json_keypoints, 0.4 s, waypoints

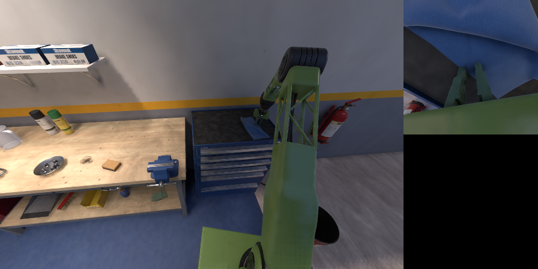R 965 -127 959, 0 4 -100, 19 98 4, 19. Base. Head 8 42. Camera 23 206 1652, 74 10 -67, 14 -99 0
{"arm": {"points": [964.1, -132.3, 1079.3, 961.0, -146.6, 958.5, 968.3, -107.9, 960.2]}, "base": [0.0, 0.0, 0.000], "head": [0.138, 0.732]}

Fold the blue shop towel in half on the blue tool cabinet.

{"arm": {"points": [964.8, -130.1, 1076.6, 962.7, -139.1, 956.1, 968.1, -110.7, 957.3]}, "head": [0.140, 0.733]}
